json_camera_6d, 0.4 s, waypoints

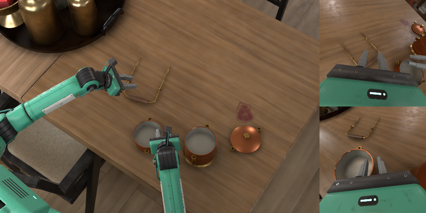R 13 99 2087, -8 -46 89, 99 -13 2, 28. L -111 -96 2097, 73 2 68, 40 80 -45, 30. Camera 2714, -4 -47 -88
{"right": {"position": [0.013, 0.099, 2.087], "rotation": [-0.108, -0.881, -0.461, 0.991, -0.131, 0.017], "gripper": 0.028}, "left": {"position": [-0.111, -0.096, 2.097], "rotation": [0.553, -0.597, -0.582, 0.396, 0.802, -0.447], "gripper": 0.030}}

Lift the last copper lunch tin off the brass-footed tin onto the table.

{"right": {"position": [0.065, 0.118, 1.984], "rotation": [-0.023, -0.886, -0.463, 0.999, 0.002, -0.052], "gripper": 0.028}, "left": {"position": [-0.111, -0.096, 2.097], "rotation": [0.553, -0.596, -0.582, 0.396, 0.803, -0.447], "gripper": 0.030}}
